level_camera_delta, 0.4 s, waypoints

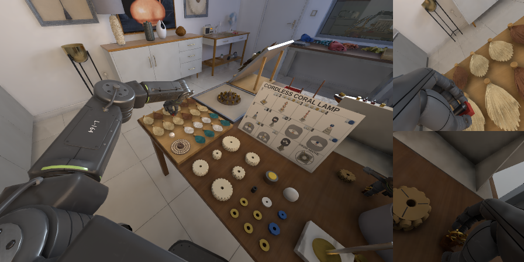R 711 552 215, 0 100 0, 91 0 41, 34, tips 13 16 104, 20 62 105, 5 62 105, -9 34 55, -18 33 50. L -134 450 618, 0 100 0, 78 0 -62, 13, tips 12 -25 104, 20 -50 105, 5 -50 105, -9 -36 47, -18 -35 43. Base. Camera 1314, 0 69 72, 100 0 0

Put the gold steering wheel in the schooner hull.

R499510500500500500500t500500500i500500500m500500500r500500500l500500500 L500500500500500500487t501484495i500507498m500507497r500501500l501501501 B500500500
